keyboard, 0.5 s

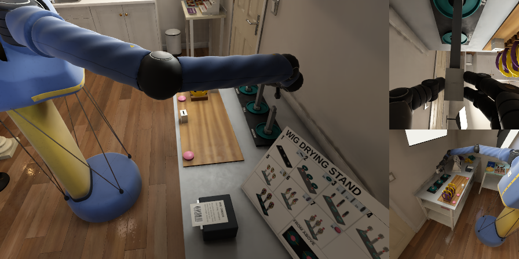R 330 523 942, -6 41 91, -100 -1 -6, 27, tips 0 -25 176, 15 24 178, -15 24 178. Base. Camera 1556, -2 68 74, 100 2 0

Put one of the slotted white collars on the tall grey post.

> d1 r3 s3 z13 thumb 0 -17 3 index 0 16 3 middle 0 16 3
